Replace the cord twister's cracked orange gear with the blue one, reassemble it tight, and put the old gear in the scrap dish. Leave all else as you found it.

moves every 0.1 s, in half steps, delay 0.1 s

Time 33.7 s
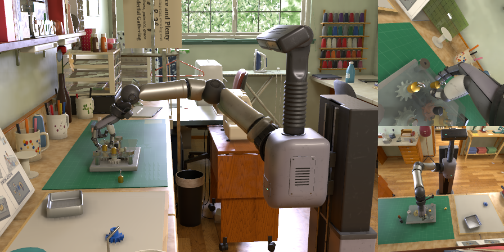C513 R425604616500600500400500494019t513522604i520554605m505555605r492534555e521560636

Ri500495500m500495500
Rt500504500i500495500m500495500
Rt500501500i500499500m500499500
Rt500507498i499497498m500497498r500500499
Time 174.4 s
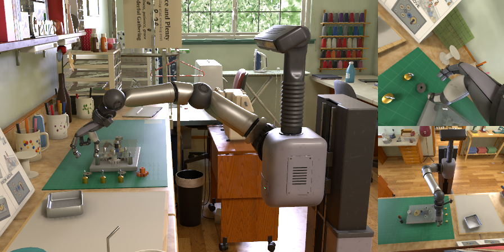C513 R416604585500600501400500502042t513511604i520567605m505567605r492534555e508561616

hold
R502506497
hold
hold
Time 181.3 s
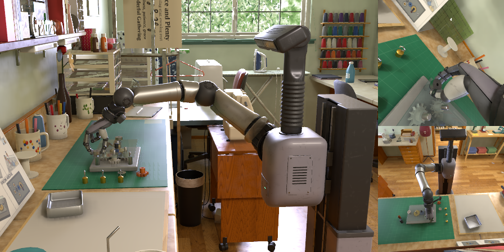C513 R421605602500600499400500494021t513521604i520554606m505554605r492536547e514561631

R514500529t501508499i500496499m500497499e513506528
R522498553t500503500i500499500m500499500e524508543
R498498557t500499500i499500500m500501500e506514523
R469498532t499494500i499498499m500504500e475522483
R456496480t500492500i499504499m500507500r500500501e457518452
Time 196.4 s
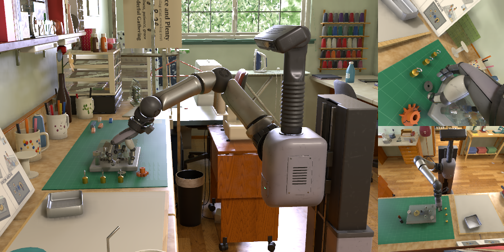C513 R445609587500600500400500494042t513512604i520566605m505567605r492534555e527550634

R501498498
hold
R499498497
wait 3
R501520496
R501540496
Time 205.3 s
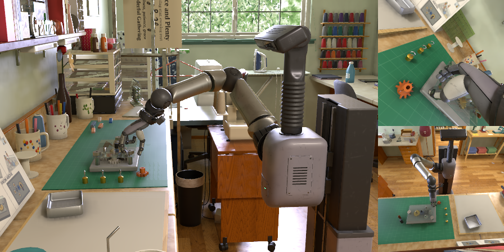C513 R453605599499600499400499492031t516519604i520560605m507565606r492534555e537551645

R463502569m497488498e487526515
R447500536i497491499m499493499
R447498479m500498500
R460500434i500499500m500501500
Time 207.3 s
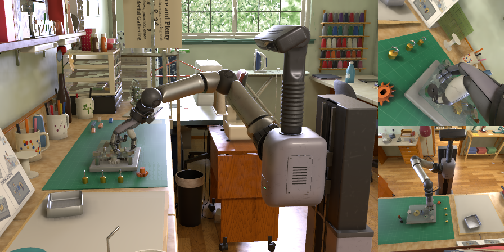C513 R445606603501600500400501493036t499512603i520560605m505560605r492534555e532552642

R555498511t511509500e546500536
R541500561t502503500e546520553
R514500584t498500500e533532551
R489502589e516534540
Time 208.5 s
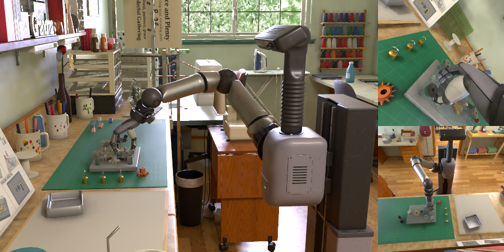C513 R445606603501600500400501493036t499511603i520560605m505560605r492534555e532551642

R557500512t511509500e548500537
R541500561t502503500e546520553
R512500585t499500500e534532554
R490502587m498495499e516534540
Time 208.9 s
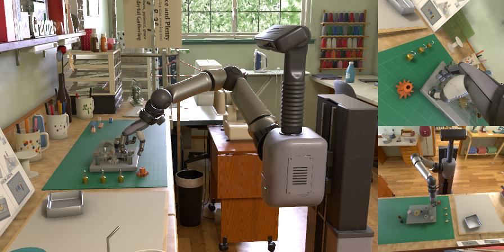C513 R453605600499600499400499492031t515519604i520560605m507566606r492534555e538550645

R463502569t498499500m497487498e488524514
R446500534i497491499e463510487
R447498479m500499500
R461500436i500499500m500501500
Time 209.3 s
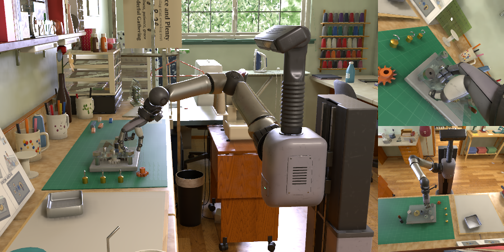C513 R448605612500600499400500493029t513518605i520561605m505559605r492534555e538555649

R488500415
R514498415i500501500
R542500430t509502500m501503501
R561498456t516508501e535484509
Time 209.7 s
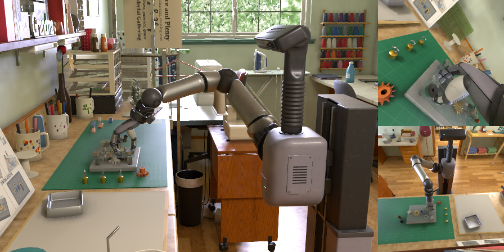C513 R445606603500600500400500493036t499511603i520560605m505560605r492534555e532551641

R557500512t511509500e546504538
R541500561t502503500e545522555
R514498584t499500500e534532554
R489502589t497499500e515534542
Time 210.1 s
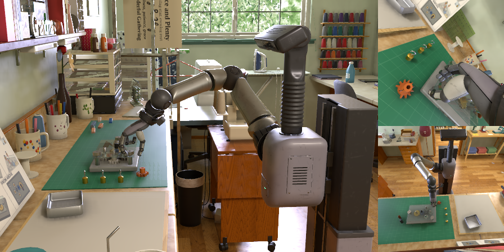C513 R453605599499600499400499492031t515519604i520561605m507565606r492534555e538550644

R463502569m497487497e487524515
R445502535i497490499e461510486
R446498480i499495500m499498500e451494462
R463500441i500499500m500501501e456484454
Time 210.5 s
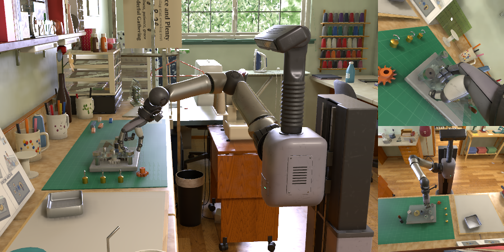C513 R448606612500600499400500493029t513518604i520561605m505559605r492534555e538554648

R502498443e489482473
R534498467m500501500e516486498
R537500481t505501500e522494510
R524498490t508501500
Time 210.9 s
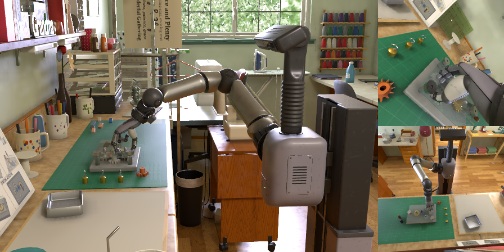C513 R446606605500600500400500493029t507518604i520560605m505559605r492534555e534552643

R511498495t506501500
Rt501500500
Rt499500500
hold
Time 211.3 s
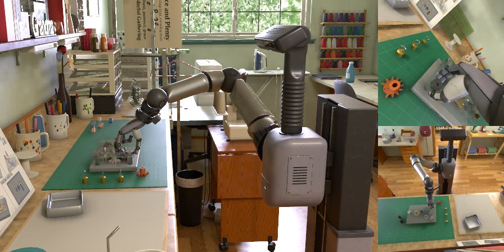C513 R449606604500600500400500493029t514518604i520560605m505561605r492534555e536551644

Rt499504500i500496500m500495500
hold
Rt500504500i500496500m500495500
Rt500499500i500495500m500495500
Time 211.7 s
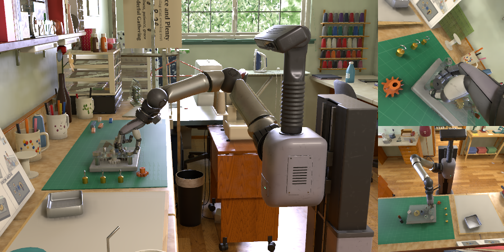C513 R449606604500600500400500493023t513520604i520557605m505556605r492534555e536551644

Ri500498500m500495500
Rt500501500i500499500m500499500
Rt501511498i499496499m500496498r500500499
Rt501520494i499491497m500492496r500500498
Rt501518495
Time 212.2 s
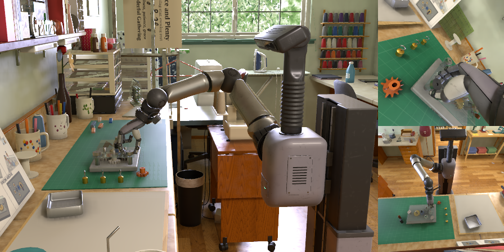C513 R449606604500600500400500493021t513521604i520556605m505554606r492534555e536551644

R501498498t501517495i499490497m500491496r500500498
Rr500500498
Rt502517495r500500498
Rr500500498
hold
R501498498500524500500r500500498
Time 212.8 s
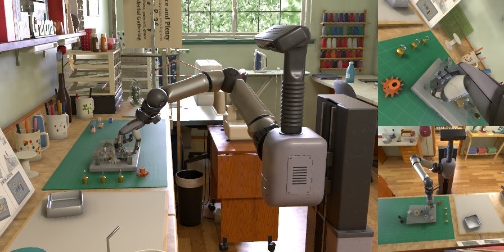C513 R449606604500600500400500493019t513522604i521555605m506553605r492534551e536551645

R501498498500564500500
R501498498501602498500e488436403
R501498498502622501500t503517495m499492497r500501498
R501498498502622501500
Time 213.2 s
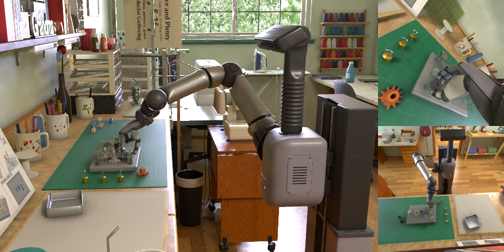C513 R449606604501600499404501529019t511522604i521554605m506553605r492534549e535545637

R501496498503612502500t506518495m499491497e463476393
R501498498502584501500t507520494i498491497m499490496r500501499
R501498498502550501500t509523493i497490497m499488495
Rt511525491i497489496m499487494
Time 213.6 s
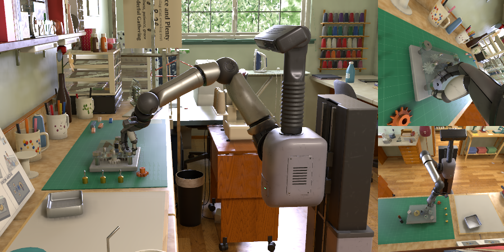C513 R449606604501600500437500577018t507522604i521553605m506554605r492536547e530540619

Rt512525491
Rt513525491
R500498500500502500500
hold
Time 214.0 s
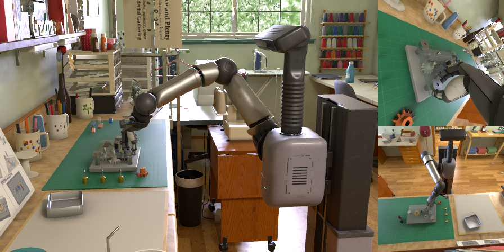C513 R449606604500600500441500580018t507523604i520553605m506554605r492536547e529540617

Rt514526490
Rt511520494i498492497m499490496
Rt504507499i499497499m500497499
Rt500499500i500501500m500501500
Rt500498500i500502500m500502500
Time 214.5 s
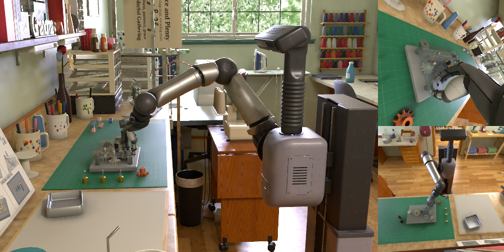C513 R449606604500600500441500581019t507521604i520553605m505554605r492536547e529540617

R503498499t501497500i500504500m500503500
Rt501497500i500504500m500504500
Rt504496500i500506500m500506500r500499504
Rt504498500r500498505
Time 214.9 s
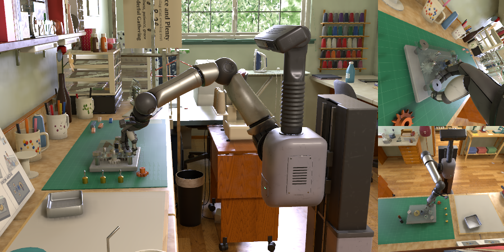C513 R449606604500600500441500581027t507518604i520558605m506558605r492536547e529540617

Rt504499500r500498506
Rr500499504
Rt502501500r500500503
Rr500500502
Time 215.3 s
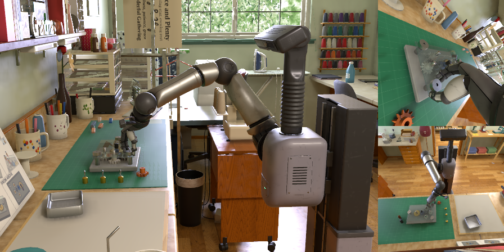C513 R449606604500600500441500581032t512516604i520561605m505562605r492534554e529540617

R501494498
R501478498500496500500
R499460494500492500500
R494456484500480500500
R484464470500468500500
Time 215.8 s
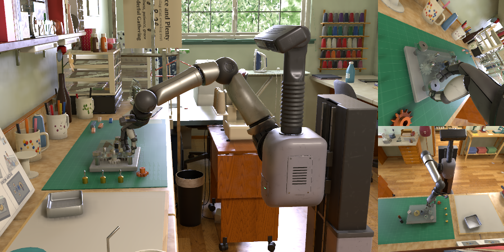C513 R449603604500600500440500580031t512517604i520561605m505562605r492534555e530540617

R475478454500458500500
R470490444500456500500
R466496439500454500500
R466500436500454500500e474516499
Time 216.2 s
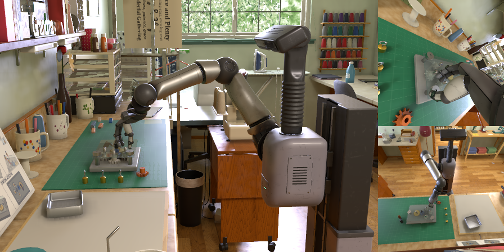C513 R445598598501600500425500566031t512517604i520561605m505562605r492534555e529540617

R466498436499454502500e472520498
R466500436499456502500e472522498
R466498436499456502500
R466498436499454502500
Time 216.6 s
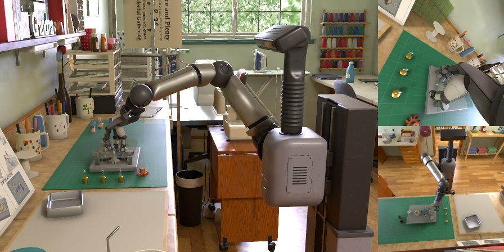C513 R439599588501600500410501544031t512517604i520561605m505562605r492534555e525543616

R470504441500454500500
R472512448500454500500
R479522457500454500500
R483530467499456502500
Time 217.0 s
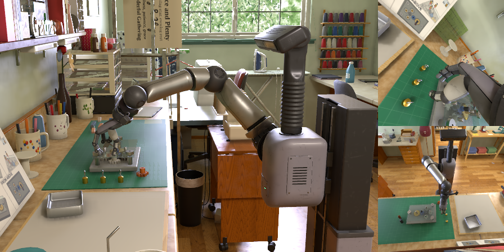C513 R434599578501600500402501520031t512517604i520561605m505562605r492534555e520547615

R490534479499462502500
R495532489499472502500
R501522496500482500500
R502510497
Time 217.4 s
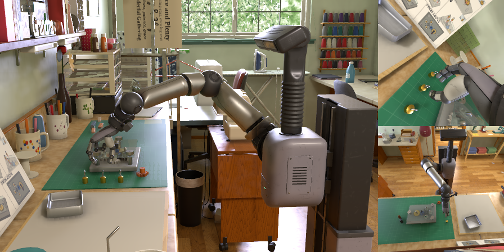C513 R431605574500600500400500497031t512517604i520561605m505562605r492534555e516551617

hold
hold
hold
R501526498
R502550497e489512502
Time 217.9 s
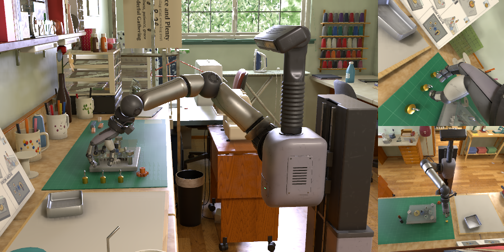C513 R431606574500600500400500493031t512517604i520561605m505562605r492534555e516552618

R502566497e487516501
R502562497e487514501
R502542497e491510499
hold
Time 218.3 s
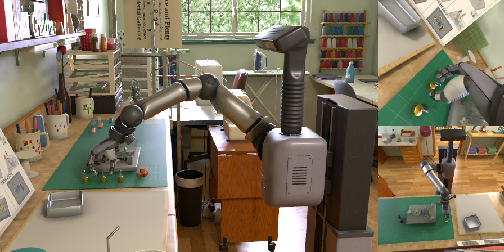C513 R431615573500600500400500493031t512517604i520561605m505562605r492534555e514554618

hold
hold
hold
Rt500504500i500496500m500495500
hold
